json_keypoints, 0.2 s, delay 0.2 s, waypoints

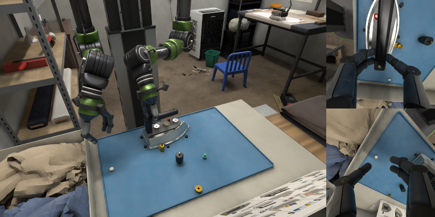R 431 -262 959, -1 0 -100, -67 74 1, 41, tips 0 -30 145, 12 29 147, -12 29 146. L 379 -61 927, 1 3 -100, 100 9 2, 18, tips 0 18 145, 12 -17 146, -12 -18 145. Base. Camera 975 -220 1419, -76 26 -59, 36 93 -4
{"right": {"points": [432.3, -262.1, 1078.5, 452.1, -284.5, 958.3, 410.8, -239.2, 958.7], "thumb": [0.0, -29.6, 145.4], "index": [11.5, 29.0, 146.7], "middle": [-11.5, 28.5, 146.2]}, "left": {"points": [377.5, -65.1, 1047.4, 398.3, -59.7, 927.8, 360.1, -63.3, 927.1], "thumb": [0.0, 17.6, 145.1], "index": [11.5, -17.3, 145.8], "middle": [-11.5, -18.4, 145.3]}, "base": [0.0, 0.0, 0.000]}

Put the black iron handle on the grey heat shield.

{"right": {"points": [432.0, -262.6, 1078.3, 451.8, -285.1, 958.1, 410.5, -239.6, 958.5], "thumb": [0.0, -29.8, 145.4], "index": [11.5, 29.3, 146.8], "middle": [-11.5, 28.3, 146.1]}, "left": {"points": [377.9, -65.5, 1043.9, 390.9, -60.5, 924.1, 367.4, -62.7, 923.8], "thumb": [0.0, -4.1, 135.6], "index": [11.5, 1.8, 137.6], "middle": [-11.5, -0.3, 139.2]}, "base": [-0.3, 0.5, 0.000]}
